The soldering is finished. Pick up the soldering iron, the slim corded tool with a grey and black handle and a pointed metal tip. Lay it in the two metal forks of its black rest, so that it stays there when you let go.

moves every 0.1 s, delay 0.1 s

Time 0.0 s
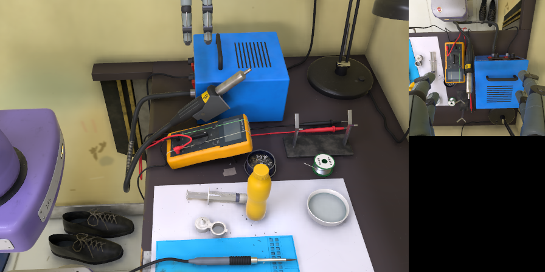C546 R496611435500600500496500600126t518426647i518574647m482574647r482426647e433520388

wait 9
R500501498
R500507488500500499500t500506500i500494500m500494500r500506500
R501513477500500498500t500512500i500489500m500489500r500511500
R502517467500500498500t500511500i500489500m500489500r500511500
R502520461500499497500t500509499i500489499m500489499r500510499
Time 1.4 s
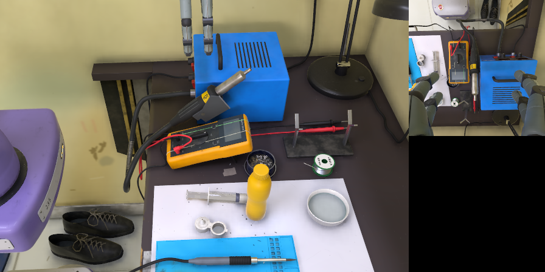C546 R497618424503600500496500600108t518438647i518562647m482562647r482438647e432519385

R502522458500499497500t500506500i500489500m500489500r500511500
R502522457500500497500t500505500i500489500m500489500r500511500
R502523457500500497500t500505500i500488500m500488500r500512500
R502524458501499496500t500507500i500489498m500489498r500511498
R503524458501500496500t500508500i500489493m500489493r500511493
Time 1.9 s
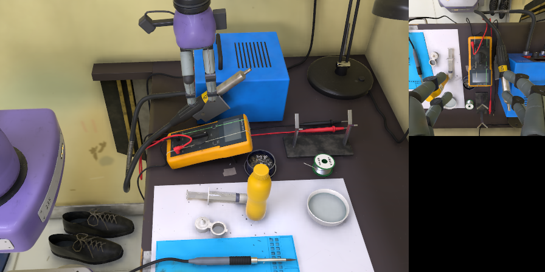C546 R498629403508600501494499600084t518446647i518546646m482546646r482453646e430517378

R503524458500500497500t500509500i500488487m500488487r500512487
R504525458500500497500t500509497i500488486m500488486r500512486
R505525458500500497500t500509494i500489491m500489491r500511491
R505526459500500497500t500509490i500489496m500489496r500511496
R505527459500500497500t500511487
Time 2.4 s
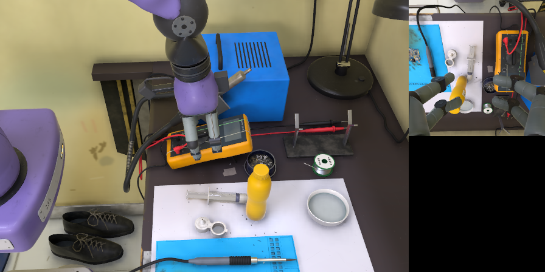C546 R500644379514599502494499600051t518461641i518528631m482528631r482472631e437519372

R507526459500501497500t500511490
R509525459500501497500t500508494
R509526461499501497500t500507498
R509526462499502497500t500497502i500496498m500496498r500504498
R509525465500502497500t500504500i500500499m500500499r500501500
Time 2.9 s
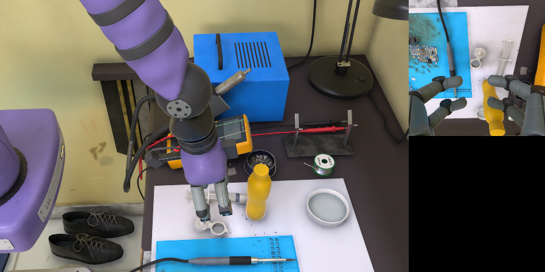C546 R505659357519598501496500600033t518474631i518522631m482522631r482477631e450526360

R509523468500502497500i500501500m500501500
R509519475499502498500i500502501m500502501r500498501
R507514483r500499500
R504507491500501499500
hold
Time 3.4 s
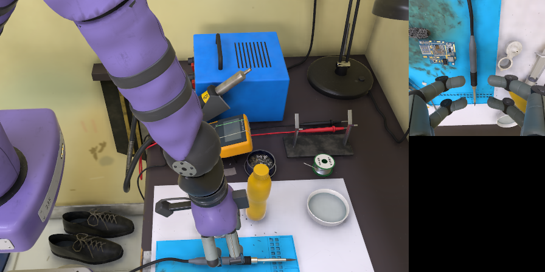C546 R509668345522597501499500600030t518477631i518523631m482523631r482477631e458533350

hold
hold
R499513497
R498525495
R500528497
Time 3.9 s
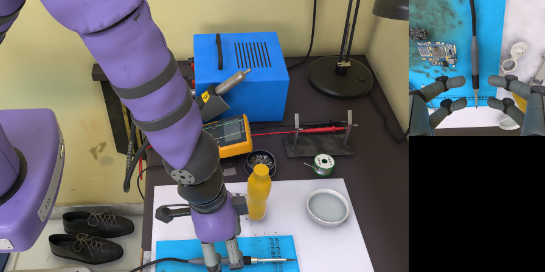C546 R509673344522597500499500600030t518477631i518523631m482523631r482477631e461536347

R500524500499501500500
R500518501
R500512501
R500506500
R500502500
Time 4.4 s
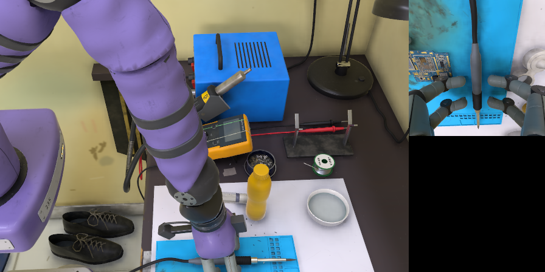C546 R509682344522597499500501600030t518477631i518523631m482523631r482477631e468543347

hold
hold
Rt500503500i500497500m500497500r500503500
Rt500505500i500495500m500495500r500505500
Ri500495500m500495500r500505500
Rt500503500i500495500m500495500r500505500
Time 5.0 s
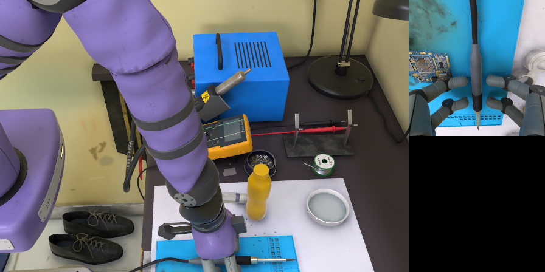C546 R509683344522597499500501600022t518481631i518519631m482519631r482481631e468543347

Rt500502500i500495500m500495500r500505500
Rt500502500i500495500m500495500r500505500
Rt500503500i500495500m500495500r500505500
Rt500504500i500495500m500495500r500505500
Rt500504500i500495500m500495500r500505500
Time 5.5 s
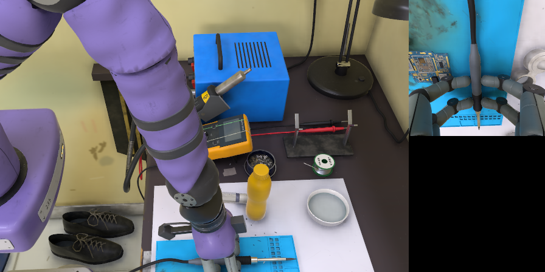C546 R509683344522597499500501600012t518485631i518513631m482513631r482487631e468543347

Rt500500499i500499499m500498499r500502499
Rt500502497i500493495m500493495r500507495
Rt500506495i500488492m500488491r500513491
R500499500t500509495i500486491m500485490r500516489
R500495500t500508496i500487493
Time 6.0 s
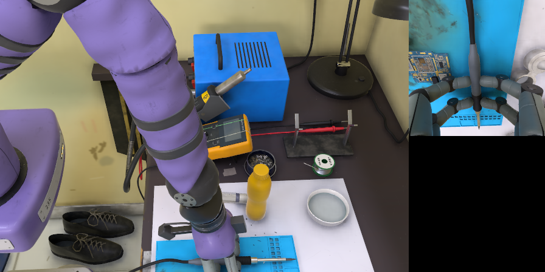C546 R509682344522597499500501600009t518486630i518511629m482513631r482486631e468543347

R500490500
R500486500
R501483501
R501484501
R501486501
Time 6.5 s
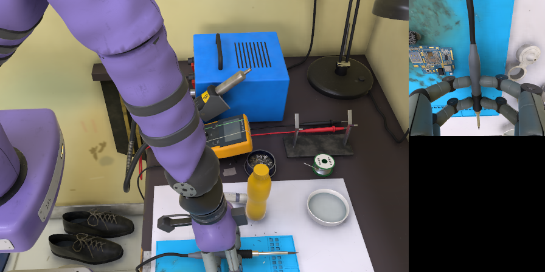C546 R509675344522597499500501600009t518486630i518511630m482513631r482486631e463537349

R500492501
hold
hold
hold
hold
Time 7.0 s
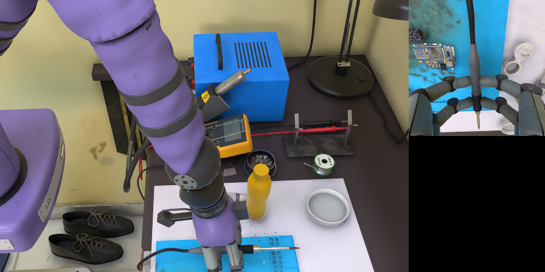C546 R510673344522597499500501600009t518486630i518511630m482513631r482486631e462536349

hold
hold
hold
Ri500488494r500517489
hold
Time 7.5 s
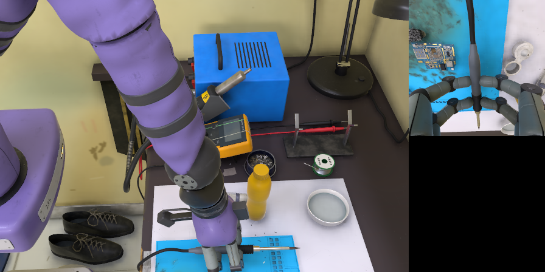C546 R510673344522597499500501600009t518486630i518511630m482513631r482486631e462536349

hold
hold
hold
hold
hold
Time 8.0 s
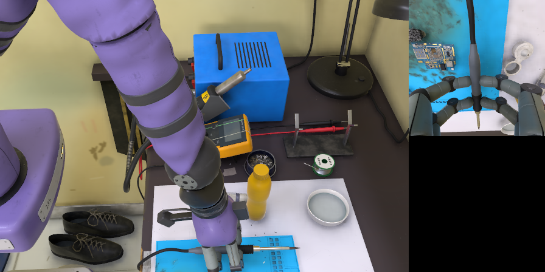C546 R510673344522597499500501600009t518486630i518511630m482513631r482486631e462536349

hold
hold
hold
hold
hold
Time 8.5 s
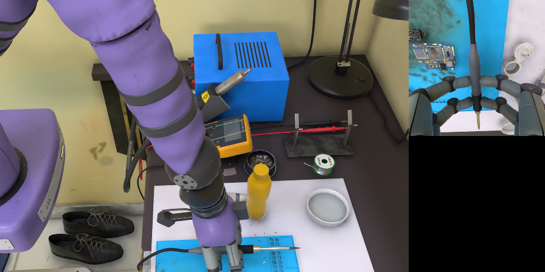C546 R510673344522597499500501600009t518486630i518511630m482513631r482486631e462536349

R499487499501499500500
R498473500t500507497r500518488
R498462503e474477512
R500458509e471476518
R501456515500499500500e469478520
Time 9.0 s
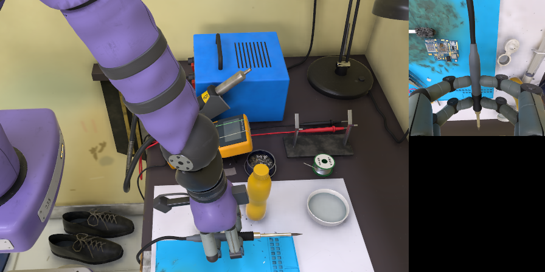C546 R509658346523597500499500600009t518486630i518511630m482513631r482486631e451527353

R501456520
R500460529500499500500
R499467536
R497475542500499500500
R497482546
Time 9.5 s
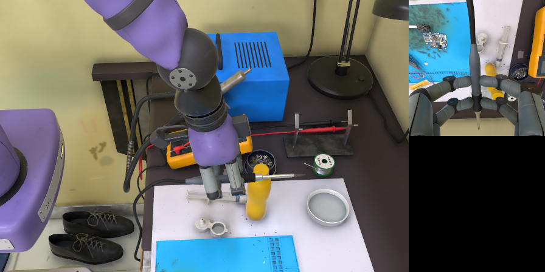C546 R509639364523597501498500600009t518486630i518511630m482513631r482486631e436518365

R496488548500499500500
R497494549
R501500550
R509506547501499499500
R523512534
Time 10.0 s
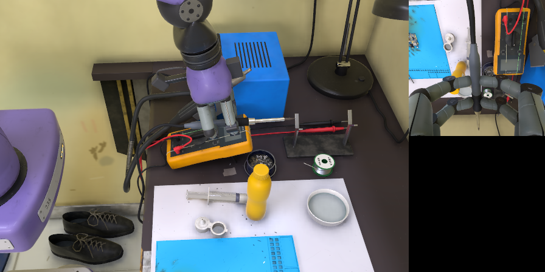C546 R509637391524597501496500600009t518486630i518511630m482513631r482486631e436519375

R537517519
R545520508
R547520502500501499500
R548519499
R548517500
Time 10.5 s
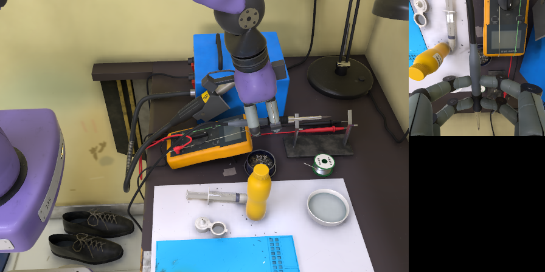C546 R533647396524597501497500600009t518487630i518511630m482513631r482486631e457532380

R548514503
R548511508e531532508
R544510516
R537509525
R525507529500501499500i500489495r500518487
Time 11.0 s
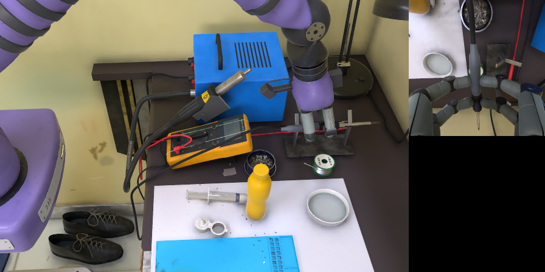C546 R560655404524597501497500600009t518487630i518511630m482513631r482486631e474550384

R513506531
R505504527
R501502520
R499500511
hold
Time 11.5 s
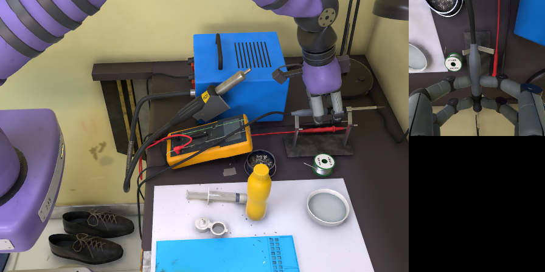C546 R562656415525597501498500600009t518487630i518511631m482513631r482487631e476556392

hold
hold
R500500500
hold
hold
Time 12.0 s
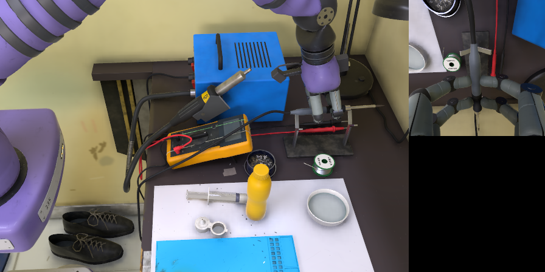C546 R562656415525597501498500600009t518487630i518511631m482513631r482487631e476556392

hold
hold
hold
hold
hold
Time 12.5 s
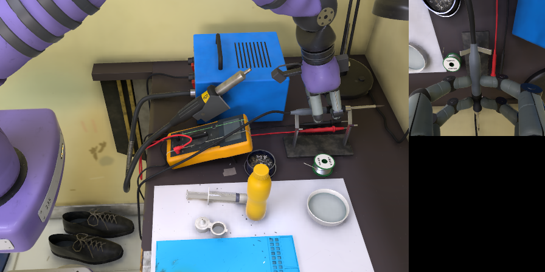C546 R562656415525597501498500600009t518487630i518511631m482513631r482487631e476556392

hold
R499507501500500504500
R498516501500500507500
R499521501500500505500
R498519501500500502500
